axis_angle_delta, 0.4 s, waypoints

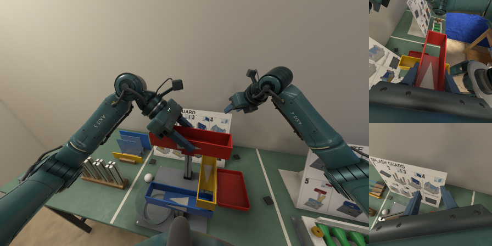R 575 -224 342, 62 16 -77, 24 -97 0, 48. L 377 -31 360, -19 -71 -67, -96 27 -1, 54. Base. Camera 117 -2 605, 81 -2 -58, -3 -100 0

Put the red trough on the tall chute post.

right position: 0.0 0.0 -0.1; rotation: 0.30 -0.77 -0.57 0.6
left position: 0.0 0.0 0.0; gripper: 4.4
base: 0.8 2.1 0.8
